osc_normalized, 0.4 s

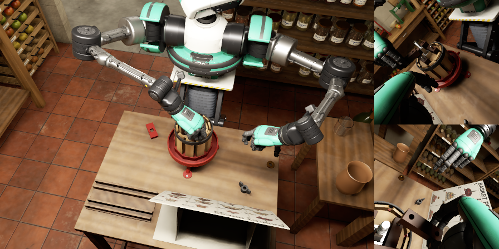R 421 35 275, 1 -1 -100, 22 98 0, 17, tips 15 32 124, 24 64 125, 6 64 125, -10 42 56, -22 42 51. L 422 271 273, 0 0 -100, 33 94 0, 90, tips 15 6 124, 24 -100 125, 6 -99 125, -10 -40 66, -22 -39 60. Base. Camera 1008 140 1146, -58 -12 -81, -21 98 0

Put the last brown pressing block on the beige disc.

[-0.305, 0.068, -0.049, 0.012, -0.004, 0.297, 0.94, 0.000, 0.000, 0.000, 0.000, 0.000, 0.000, 0.000, 0.000, 0.000, 0.000, 0.000, 0.000, 0.000, 0.000, 0.000, 0.000, 0.000, 0.000, 0.000, 0.000, 0.000, -0.88, 0.000, 0.000, 0.000, 0.000, 0.000, 0.000, 0.000, 0.000, 0.000, 0.000, 0.000, 0.000, 0.000, 0.000, 0.000, 0.000, 0.000, 0.000]
